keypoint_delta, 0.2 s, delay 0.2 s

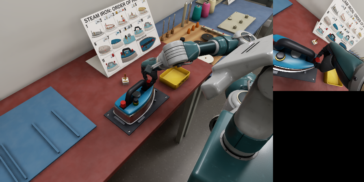R 54 603 631, 1 100 0, -63 0 78, 7, tips 15 32 124, 16 61 125, 7 45 63, -10 43 56, -22 42 51. Base. Camera 707, 0 72 69, 100 0 0

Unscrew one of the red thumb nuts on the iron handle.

R500500500500500509501500492t501514496i502488496m500500500r500500500l500500500 B500500500
